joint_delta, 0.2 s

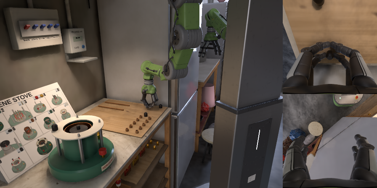R joints 14 -21 88 50 108 162 3, 466 -296 318, 0 0 -100, 0 100 0, 126, tips 18 -74 147, 18 74 147, -18 74 147, -18 -74 147. L joints -1 -4 20 72 146 106 7, 457 191 30, 0 0 -100, 77 64 0, 0, tips 19 7 143, 18 -5 142, -18 -15 146, -18 16 146. Torso joints 843. Base. Camera -659 726 542, 87 -37 -33, -41 -91 -4

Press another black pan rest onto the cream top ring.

L503483523521481540477500t500497499i500504498m500516494r500483493 B500500500
